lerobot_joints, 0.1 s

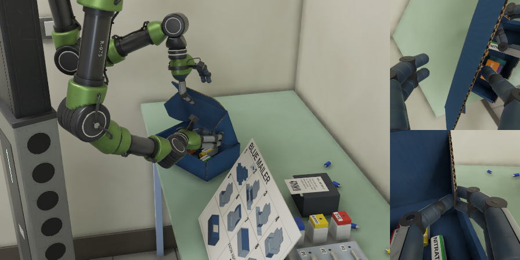R joints -10 -23 82 122 -37 -35, 454 -122 135, 98 1 -21, 0 -100 -2, 0, tips 0 -7 143, 12 7 147, -12 6 145. L joints -35 0 114 15 -109 59, 446 -21 261, 55 -1 -84, -78 -38 -50, 76, tips 0 47 146, 12 -45 147, -12 -45 147. Torso joints 809. Base. Camera -459 -1439 1043, 47 74 -48, 85 -53 0
{"right_j1.pos": -10.2, "right_j2.pos": -23.4, "right_j3.pos": 81.7, "right_j4.pos": 122.5, "right_j5.pos": -36.7, "right_j6.pos": -35.1, "right_grip.pos": 0, "right_thumb_x.pos": 0.0, "right_thumb_y.pos": -7.2, "right_thumb_z.pos": 143.2, "right_index_x.pos": 11.5, "right_index_y.pos": 6.9, "right_index_z.pos": 146.7, "right_middle_x.pos": -11.5, "right_middle_y.pos": 6.2, "right_middle_z.pos": 145.4, "left_j1.pos": -35.4, "left_j2.pos": 0.2, "left_j3.pos": 114.3, "left_j4.pos": 15.4, "left_j5.pos": -109.2, "left_j6.pos": 58.8, "left_grip.pos": 60, "left_thumb_x.pos": 0.0, "left_thumb_y.pos": 47.2, "left_thumb_z.pos": 145.5, "left_index_x.pos": 11.5, "left_index_y.pos": -45.4, "left_index_z.pos": 146.7, "left_middle_x.pos": -11.5, "left_middle_y.pos": -45.5, "left_middle_z.pos": 146.6, "t1.pos": 808.5, "forward.pos": 0.0, "left.pos": 0.0, "turn_left.pos": 0.0}

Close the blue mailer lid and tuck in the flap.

{"right_j1.pos": -10.0, "right_j2.pos": -23.2, "right_j3.pos": 80.6, "right_j4.pos": 122.6, "right_j5.pos": -37.2, "right_j6.pos": -35.5, "right_grip.pos": 0, "right_thumb_x.pos": 0.0, "right_thumb_y.pos": 14.9, "right_thumb_z.pos": 130.3, "right_index_x.pos": 11.5, "right_index_y.pos": -13.6, "right_index_z.pos": 136.0, "right_middle_x.pos": -11.5, "right_middle_y.pos": -11.0, "right_middle_z.pos": 135.9, "left_j1.pos": -35.3, "left_j2.pos": 0.4, "left_j3.pos": 114.2, "left_j4.pos": 15.5, "left_j5.pos": -109.3, "left_j6.pos": 58.8, "left_grip.pos": 60, "left_thumb_x.pos": 0.0, "left_thumb_y.pos": 47.7, "left_thumb_z.pos": 145.5, "left_index_x.pos": 11.5, "left_index_y.pos": -45.8, "left_index_z.pos": 146.7, "left_middle_x.pos": -11.5, "left_middle_y.pos": -45.9, "left_middle_z.pos": 146.6, "t1.pos": 807.9, "forward.pos": 0.0, "left.pos": 0.0, "turn_left.pos": 0.0}
